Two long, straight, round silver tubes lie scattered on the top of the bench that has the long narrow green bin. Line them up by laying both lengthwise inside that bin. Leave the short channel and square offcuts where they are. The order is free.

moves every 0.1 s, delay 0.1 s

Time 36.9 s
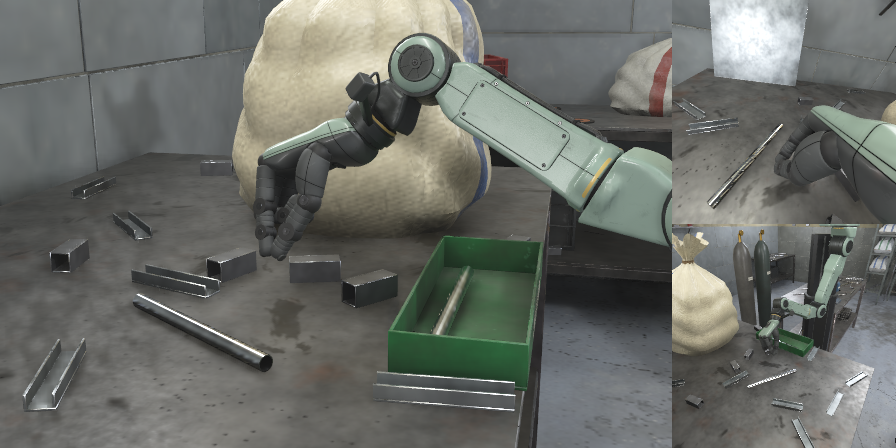C516 R481568476472590467419496558000t519548648i523562650m508552587r486549578e591550438

R488500496508489500500i497520501m500500502
R489499496510487500500t500487501i498513500r500500501
R488498496511486500500
R488499495510486500500
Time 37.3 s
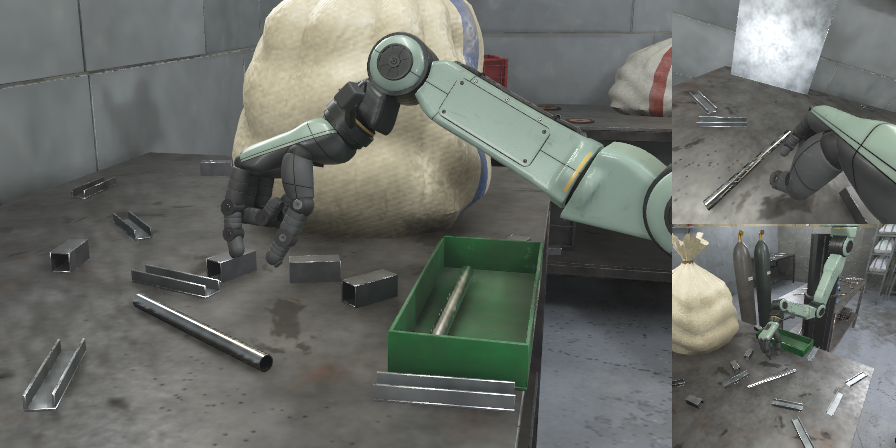C516 R476568475477594473411490544018t519530648i520582651m508552590r486549579e587549439

R488500495510486500500
R488500495511486500500i500501500
R488499495511486501500
R488499495510485501500
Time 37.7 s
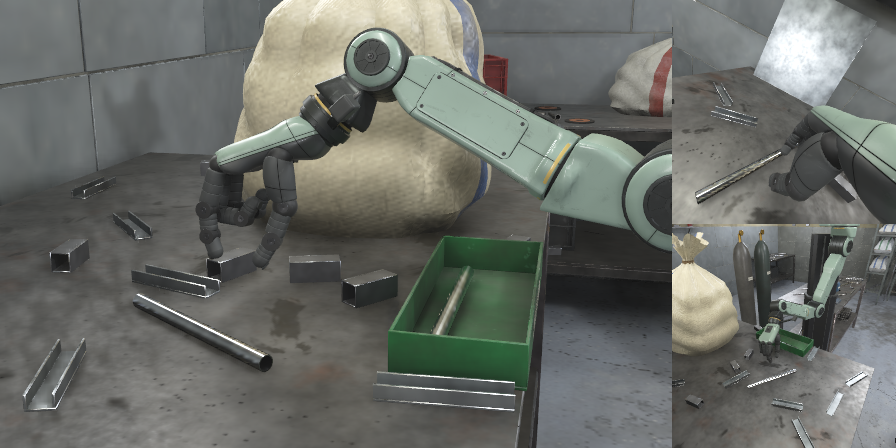C516 R470568473482597486403485519020t519528649i520583650m508552590r487549580e581545441

R489499495510485500500
R488499495510486500500
R488500495510486500500
R489500496511486500500
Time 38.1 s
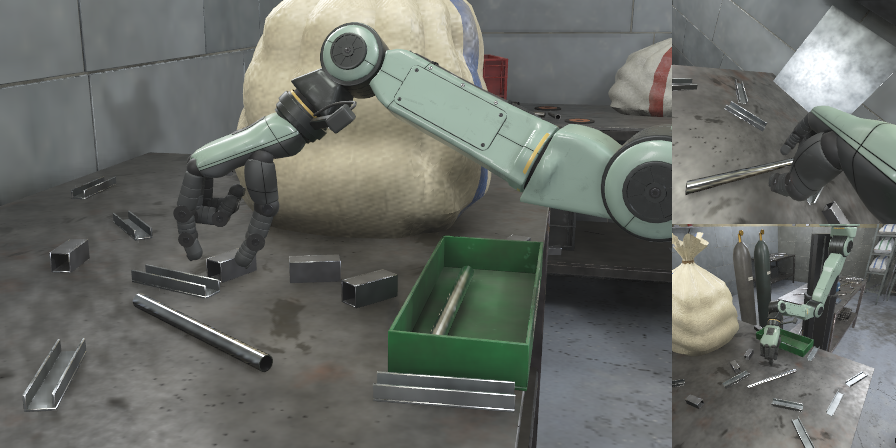C516 R465568472483599498402483494020t519528649i520584650m508552590r487549580e576542442

R490502495511486500500
R490504495510486500500
R492506496510485500500
R495510497510485500500
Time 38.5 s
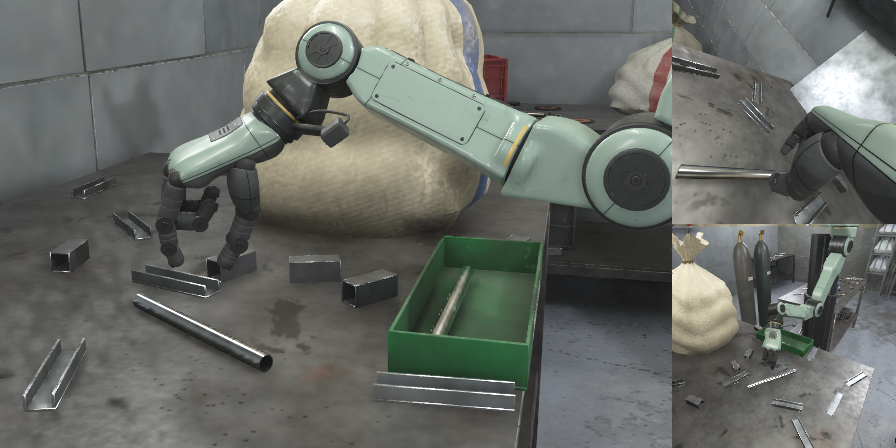C516 R461569470483598509405486474020t519528649i520584650m508552590r487549580e573540442

R498511498510486500500
R500512498511486500500
R500512498511486500500
R501512498509486500500
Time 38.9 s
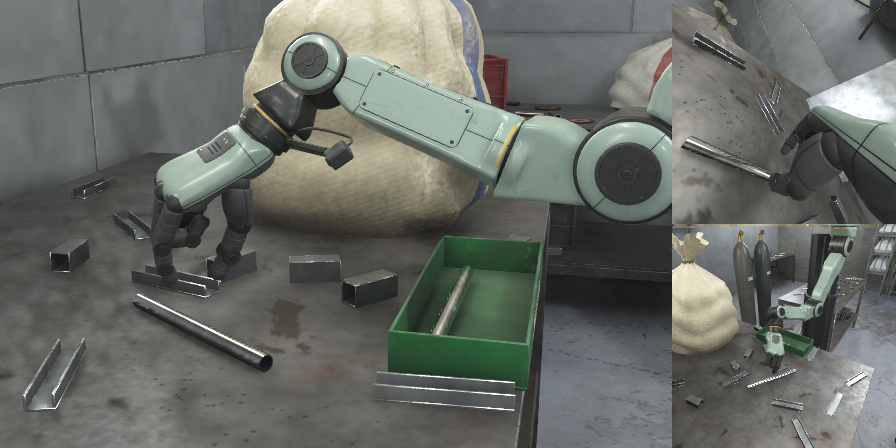C516 R459574470480596521413492451020t519528649i520584650m508552590r487549580e571539442

R501511499508487500500
R501512500508490500500
R500512499506492500500
R501513499503496500500
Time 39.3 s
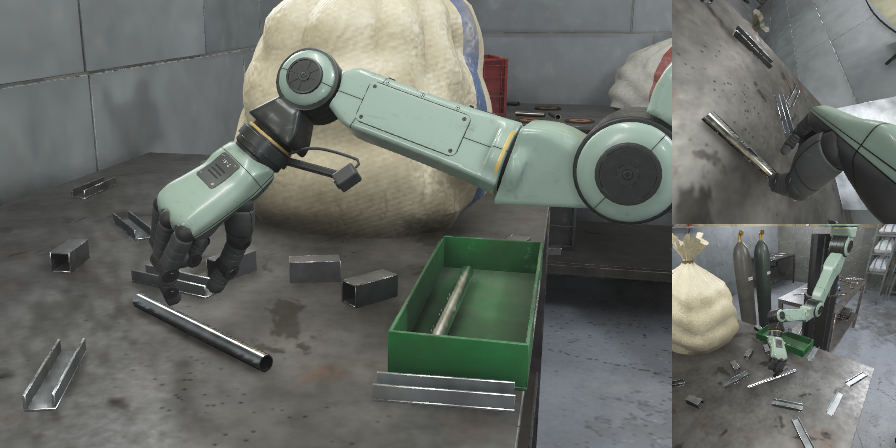C516 R459579470475592529424500435020t519528649i520584650m508552590r487549580e571539441

R500510500
R500507500500500500500
hold
hold
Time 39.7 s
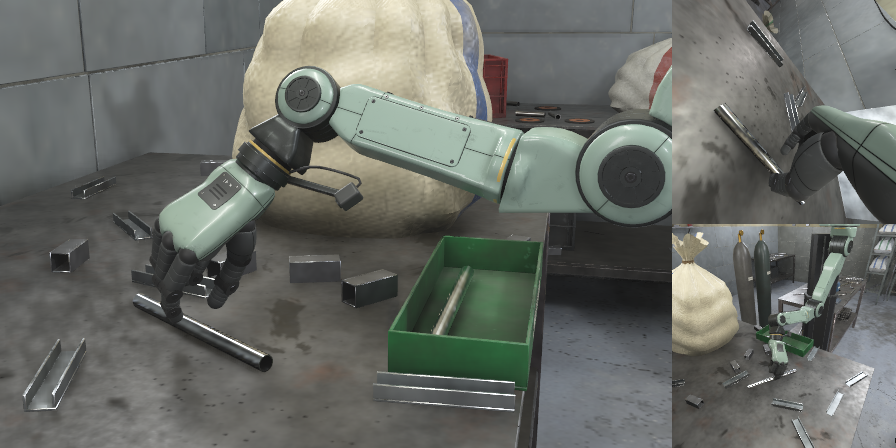C516 R459584470474591531427502432020t519528649i520584650m508552590r487549580e571540441

hold
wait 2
R501502501500499500500
R501504502500498500500t500501500
R501505502500498500500
